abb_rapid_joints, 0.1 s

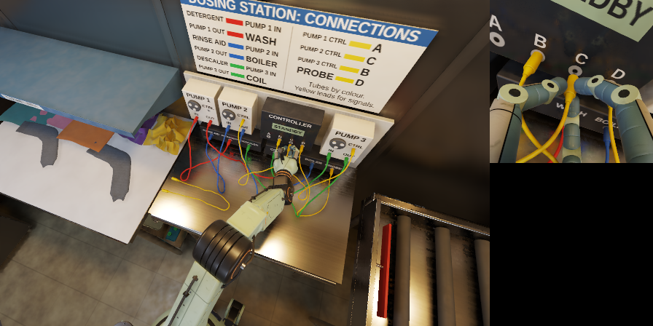R joints 14 34 95 -37 -34 127, 742 -100 1082, 95 11 -30, 7 -99 -15, 10, tips 0 -14 146, 11 6 145, -11 7 145. Torso joints 280. Base. Camera 199 -141 1909, 44 20 -88, 38 -93 -2
MoveAbsJ [13.8,34.2,94.6,-37.3,-34.2,126.6], vmax, fine, tool0;
g_MoveTo 10.1;
Set_thumb [0.0,-13.8,145.8];
Set_index [10.9,5.7,145.5];
Set_middle [-11.0,6.9,145.3];
Set_torso [280.0];
Set_base [0.0,0.0,0.0];

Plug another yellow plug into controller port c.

MoveAbsJ [13.7,34.5,94.2,-37.2,-34.0,126.6], vmax, fine, tool0;
g_MoveTo 0.0;
Set_thumb [0.0,-11.3,144.7];
Set_index [7.0,2.8,143.4];
Set_middle [-9.2,6.0,144.7];
